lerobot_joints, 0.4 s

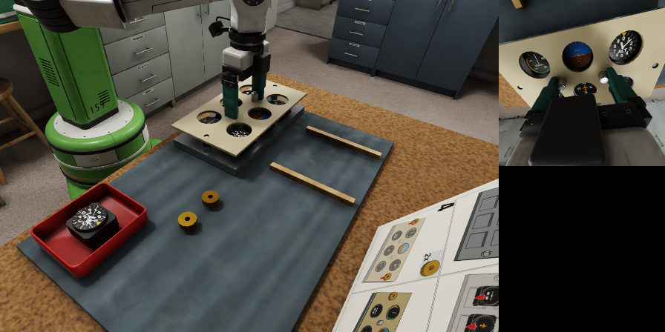R joints 77 61 -98 122 61 -99 48, 740 -147 77, 0 0 -100, -7 -100 0, 91. Torso joints 474. Camera 1037 -670 421, -35 66 -66, 87 50 4
{"j1.pos": 77.4, "j2.pos": 60.9, "j3.pos": -98.0, "j4.pos": 121.7, "j5.pos": 61.1, "j6.pos": -98.7, "j7.pos": 47.9, "grip.pos": 97, "t1.pos": 474.0}

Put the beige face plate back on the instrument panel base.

{"j1.pos": 77.4, "j2.pos": 60.7, "j3.pos": -98.2, "j4.pos": 121.4, "j5.pos": 60.8, "j6.pos": -98.6, "j7.pos": 47.8, "grip.pos": 87, "t1.pos": 474.0}
